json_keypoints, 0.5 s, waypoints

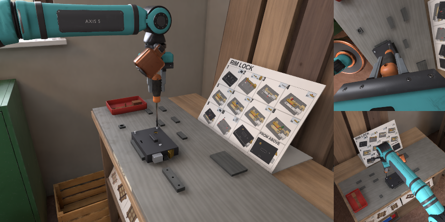R 751 38 208, 0 0 -100, 98 -21 0, 33. Camera 464 -708 478, 37 84 -41, 92 -40 0
{"arm": {"points": [750.0, 38.1, 328.0, 724.7, 43.6, 207.9, 776.5, 32.7, 208.1]}}

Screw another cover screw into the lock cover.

{"arm": {"points": [751.0, 39.0, 335.6, 729.9, 42.9, 215.5, 772.5, 35.1, 215.6]}}
